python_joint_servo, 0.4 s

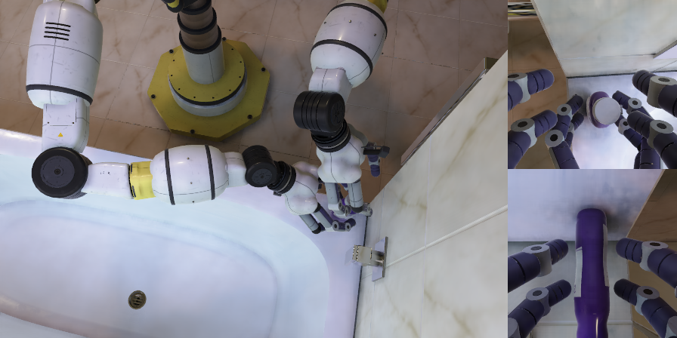R joints 72 46 -84 102 -137 37 128, 897 -173 498, 65 45 -62, -57 82 0, 58, tips 29 -42 235, 29 42 235, -29 42 235, -29 -42 235. L joints 101 -12 -100 57 -109 84 11, 899 -145 629, 47 18 -86, 48 -87 8, 96, tips 29 61 235, 29 -60 235, -29 -60 235, -29 61 235. Torso joints 298. Camera 963 -603 1647, -28 26 -92, 69 73 0
right.servo_j([1.260, 0.800, -1.464, 1.789, -2.387, 0.652, 2.233])
right.gripper.move(0.058)
right.move_thumb(0.029, -0.042, 0.235)
right.move_index(0.029, 0.042, 0.235)
right.move_middle(-0.029, 0.042, 0.235)
right.move_ring(-0.029, -0.042, 0.235)
left.servo_j([1.769, -0.209, -1.749, 0.993, -1.896, 1.466, 0.193])
left.gripper.move(0.096)
left.move_thumb(0.029, 0.061, 0.235)
left.move_index(0.029, -0.060, 0.235)
left.move_middle(-0.029, -0.060, 0.235)
left.move_ring(-0.029, 0.061, 0.235)
torso.move(0.298)

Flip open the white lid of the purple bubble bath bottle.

right.servo_j([1.269, 0.802, -1.477, 1.792, -2.399, 0.649, 2.251])
right.gripper.move(0.041)
right.move_thumb(0.029, -0.033, 0.235)
right.move_index(0.029, 0.032, 0.235)
right.move_middle(-0.029, 0.032, 0.235)
right.move_ring(-0.029, -0.032, 0.235)
left.servo_j([1.752, -0.206, -1.759, 0.984, -1.908, 1.445, 0.190])
left.move_index(0.029, -0.061, 0.235)
left.move_middle(-0.029, -0.061, 0.235)
